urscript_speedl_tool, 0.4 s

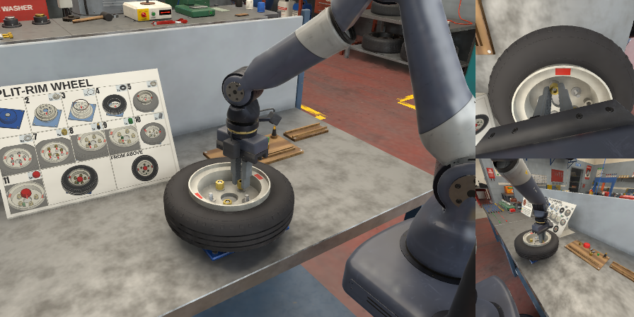R 15 484 779, 0 100 0, 75 0 -66, 16. Base. Camera 573, 1 48 88, 100 -2 0

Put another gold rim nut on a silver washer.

speedl(in_tool([0.002, -0.003, -0.002, -0.01, -0.01, 2.10]), a=5)
rq_move(255)
set_base([0.000, 0.000, 0.000])
